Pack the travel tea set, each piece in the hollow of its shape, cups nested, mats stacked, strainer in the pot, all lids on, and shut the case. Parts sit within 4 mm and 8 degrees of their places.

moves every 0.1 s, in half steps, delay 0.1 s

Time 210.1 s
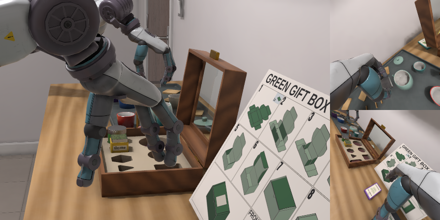C515 R489563416500600500574500567119t521486652i530630654m506630655e368534363 L493574622500600500400500495039t522472653i529413654m506413654e375549686

L484502409500496500500
L484500409
L484502409502498501500
L484502409500496503500e549498466
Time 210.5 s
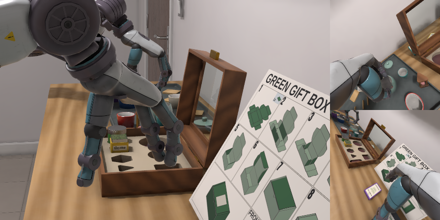C515 R489563416500600500574500567119t521486652i530630654m506630655e368534363 L490574603501600500400501493039t522472653i529413654m506413654e383550681

L484502409499496502500
L484500412500496500500
L483502410
L484500409500498500500e554498454
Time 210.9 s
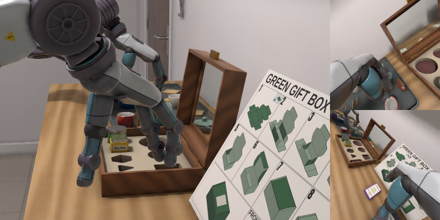C515 R489563416500600500574501567119t521486652i530630654m506630655e368534363 L486574583500600500401500490039t522472653i529413654m506413654e394550673

L484500406500496500500
L486500407
L484500409500496500500t499489498i501507498m500504499e553496440
L483500410
